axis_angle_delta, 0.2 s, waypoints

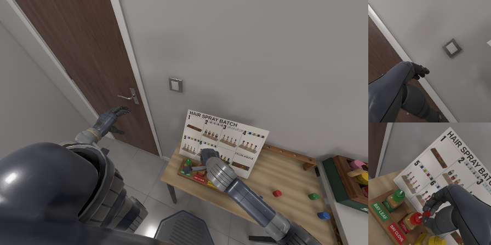R 378 41 152, 5 2 -100, 92 38 5, 6, tips 15 36 124, 24 57 125, 6 57 125, -10 42 56, -22 42 51. L 365 453 293, 71 1 -71, -71 -1 -71, 96, tips 15 12 123, 21 -106 124, 4 -106 125, -13 -107 122, -28 -104 102. Base. Camera 105 32 733, 62 26 -74, 39 -92 0

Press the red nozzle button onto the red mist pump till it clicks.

right position: -0.1 0.0 -1.1; rotation: -0.57 -0.75 -0.34 0.1; gripper: 0.0; thumb: 0.1 1.1 -0.3; index: -0.2 -0.7 -0.3; middle: 0.0 -0.6 -0.3; ring: 0.0 -0.1 0.1; little: 0.0 0.0 0.0
left position: 0.0 0.0 0.0; rotation: 1.00 -0.04 0.03 0.1
base: 0.0 0.0 0.0
